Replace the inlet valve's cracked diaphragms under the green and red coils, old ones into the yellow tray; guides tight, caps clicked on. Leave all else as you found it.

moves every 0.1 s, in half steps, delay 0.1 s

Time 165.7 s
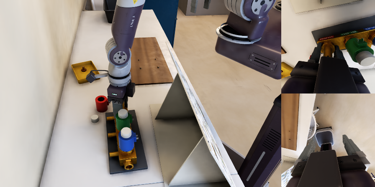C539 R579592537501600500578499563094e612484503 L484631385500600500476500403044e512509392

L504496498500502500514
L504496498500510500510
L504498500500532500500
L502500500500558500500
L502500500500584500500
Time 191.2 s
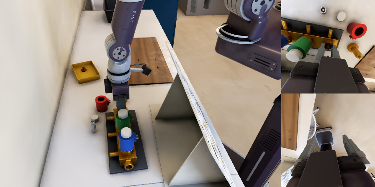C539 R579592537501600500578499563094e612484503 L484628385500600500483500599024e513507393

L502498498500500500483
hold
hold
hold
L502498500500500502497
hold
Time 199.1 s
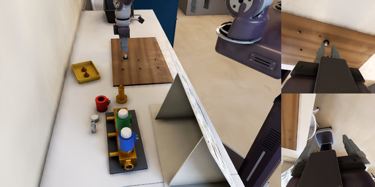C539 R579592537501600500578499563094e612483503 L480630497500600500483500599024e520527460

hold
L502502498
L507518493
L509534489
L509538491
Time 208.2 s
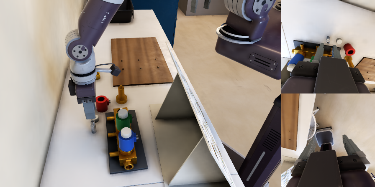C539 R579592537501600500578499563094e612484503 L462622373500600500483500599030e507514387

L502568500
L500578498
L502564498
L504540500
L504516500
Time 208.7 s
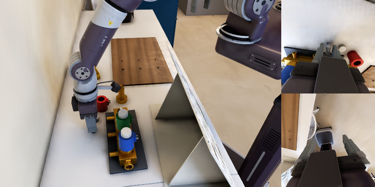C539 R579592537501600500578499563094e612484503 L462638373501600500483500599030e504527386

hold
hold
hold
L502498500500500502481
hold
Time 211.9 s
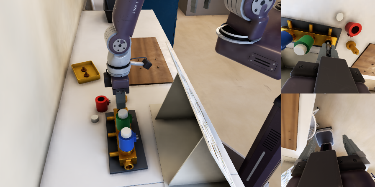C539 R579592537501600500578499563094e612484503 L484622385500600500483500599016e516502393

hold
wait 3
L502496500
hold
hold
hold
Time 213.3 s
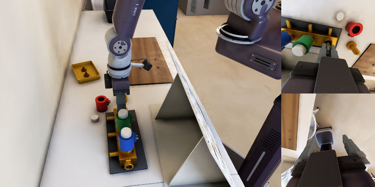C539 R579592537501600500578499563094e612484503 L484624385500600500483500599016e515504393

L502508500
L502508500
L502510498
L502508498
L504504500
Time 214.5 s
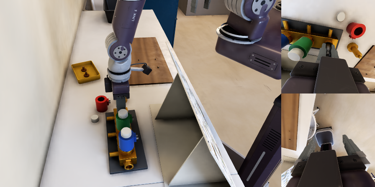C539 R579592537501600500578499563094e612484503 L485628385500600500483500599030e514506393

hold
L502486498
L502468498
L502446504
L500428514
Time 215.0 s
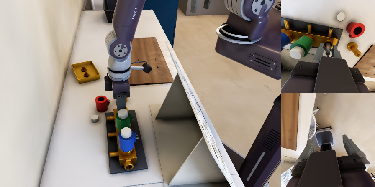C539 R579592537501600500578499563094e612484503 L485624385500600500483500599030e516502393

L500434532500500500512
L500460554
L497484578500500498512
L497496598
L496506600
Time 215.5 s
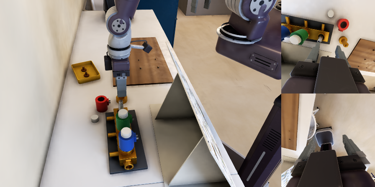C539 R579592537501600500578499563094e612484503 L484613399500600499483501599054e519495404

L498518588
L499524562
L500526532
L501518510
L504508502
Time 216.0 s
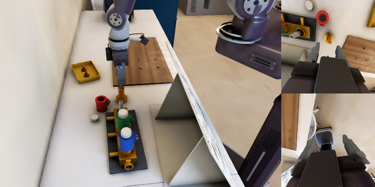C539 R579592537501600500578499563094e612484503 L482618415500600499483501599054e516499413

hold
hold
hold
hold
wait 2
L500514500
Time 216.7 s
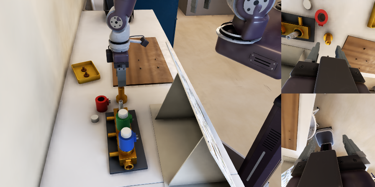C539 R579592537501600500578499563094e612484503 L483619415500600500483500599054e516499413

L500534500
L500558500
L500572498
L500576498
L502568498
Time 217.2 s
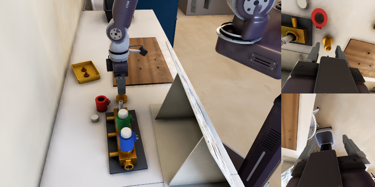C539 R579592537501600500578499563094e612484503 L482632415501600500483500599054e509512413

L504548500
L502528500
L502512500
hold
hold
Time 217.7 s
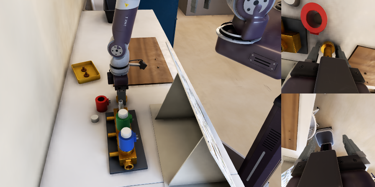C539 R579592537501600500578499563094e612484503 L482642415500600500483500599054e507519413

L502498500500500500480
hold
hold
hold
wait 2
L502480498
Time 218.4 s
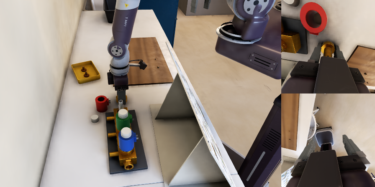C539 R579592537501600500578499563094e612484503 L482642415500600500483500599044e507519413

L502460498
L502434496
L505416491
L505406478
L506406464
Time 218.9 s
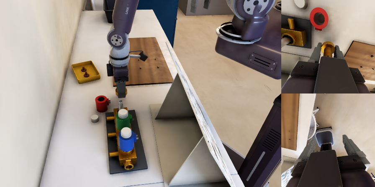C539 R579592537501600500578499563094e612484503 L482625413500600500483500599044e513504411

L506418444
L507434426
L506454412500500500500
L507472406
L508492418
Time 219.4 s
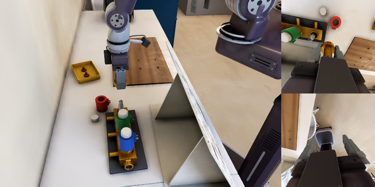C539 R579592537501600500578499563094e612484503 L483611397500600501483499599044e520493399

L505508436
L504526464
L504538484
L503536494
L502522498
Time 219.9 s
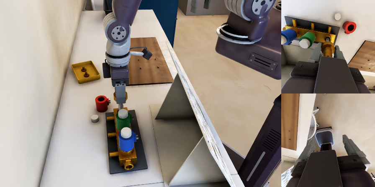C539 R579592537501600500578499563094e612484503 L484617385500600500483500599044e518498393

L504508498
L504500500
hold
L502498500
hold
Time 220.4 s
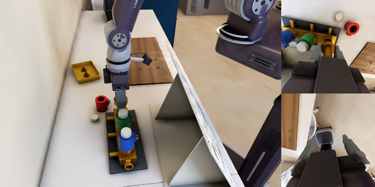C539 R579592537501600500578499563094e612484503 L484619385500600500483500599044e517500393

hold
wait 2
L504498502
L504502502
L504506500
L502508500
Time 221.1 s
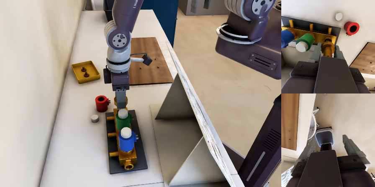C539 R579592537501600500578499563094e612484503 L484620386500600500483500599044e517500393

L502496500
hold
hold
hold
hold
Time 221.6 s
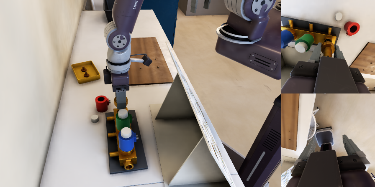C539 R579592537501600500578499563094e612484503 L484620386500600500483500599044e517500393

hold
hold
L502500500
L502502500
L502502498
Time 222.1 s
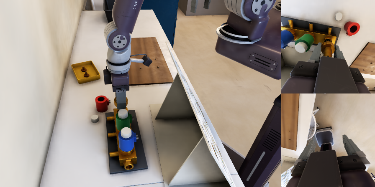C539 R579592537501600500578499563094e612484503 L484620386500600500483500599044e516501393

L502502498
L502504500
L502504500
L504502500
L504502500
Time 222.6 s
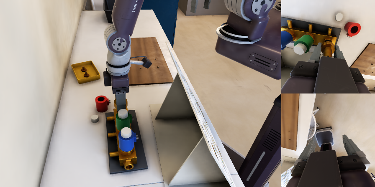C539 R579592537501600500578499563094e612484503 L484622386500600500483500599044e516502393

L504504500
L502504500
L502502498
L502502498
L502502500
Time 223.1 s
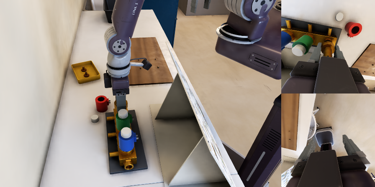C539 R579592537501600500578499563094e612484503 L484624386500600500483500599044e515503393

L502504500
L502504500
L504504500
L504502500
L502502498
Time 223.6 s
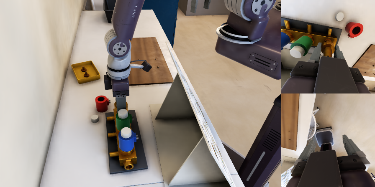C539 R579592537501600500578499563094e612484503 L484625386500600500483500599044e514504393

L502502498
L502504500
L502504500
L502502500
L504502500
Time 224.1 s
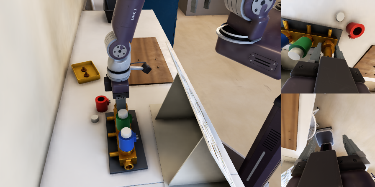C539 R579592537501600500578499563094e612484503 L484627386500600500483500599044e514506393

L504504500
L504504500
L502502500
L502502500
L502502498
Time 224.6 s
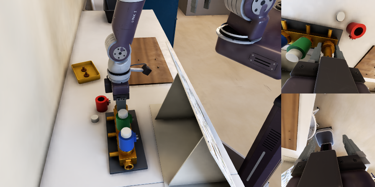C539 R579592537501600500578499563094e612484503 L484628386500600500483500599044e513507393

L502504498
L502504500
L502502500
L502502500
L502504500
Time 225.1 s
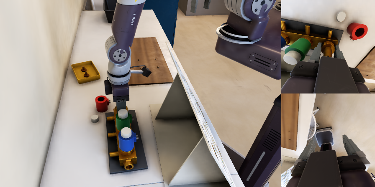C539 R579592537501600500578499563094e612484503 L484630386500600500483500599044e512508392

L504504500
L504502500
L504502500
hold
hold
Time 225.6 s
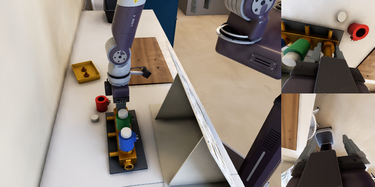C539 R579592537501600500578499563094e612484503 L484631385500600500483500599044e512509392

hold
L504504500
hold
L502502500
hold
L502502502
L504504502
hold
L506502503
L506502501
hold
L506504499
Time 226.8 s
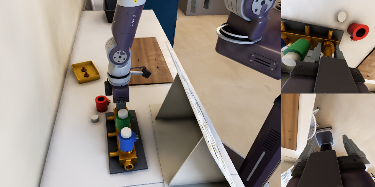C539 R579592537501600500578499563094e612484503 L484631385500600500483500599044e512509392

hold
L506502499
L504502496
L502502496
hold
L500504498
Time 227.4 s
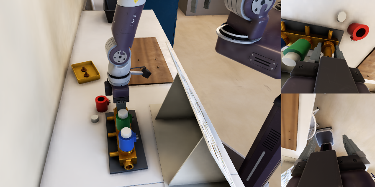C539 R579592537501600500578500563094e612484503 L484631385500600500483500599044e512509392

hold
L498502498
L498502500
L498504502
hold
L500502502
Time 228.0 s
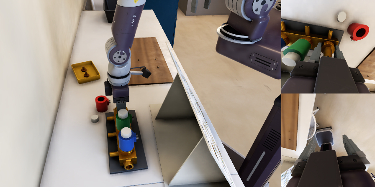C539 R579592537501600500578500563094e612484503 L484631385500600500483500599044e512509392

L500502504
L499502506
L501502506
L504502504
L505502507
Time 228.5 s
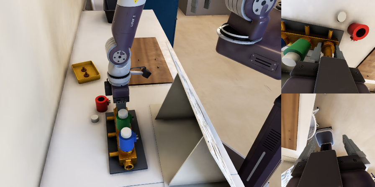C539 R579592536501600500578499563094e612484503 L484631385500600500483500599044e512509393

hold
L507504505
L508504503
L508502501
L508504499
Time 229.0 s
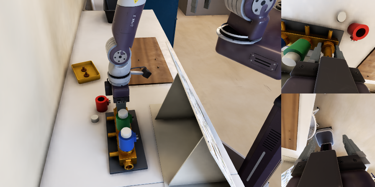C539 R579592537501600500578499563094e612484503 L484631385500600500483500599044e512509392

L506504497
L504504496
hold
hold
L505502494
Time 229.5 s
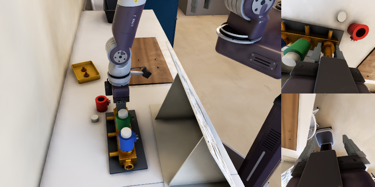C539 R579592537501600500578499563094e612484503 L484631385500600500483500599044e512509392

hold
L503504492
hold
L500504496
L500502498
L500502500
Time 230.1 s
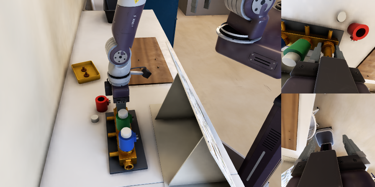C539 R579592537501600500578500563094e612483503 L484631385500600500483500599044e512509392

L502500500
L502498502
L502496504
L502498504
L502500504500500500500
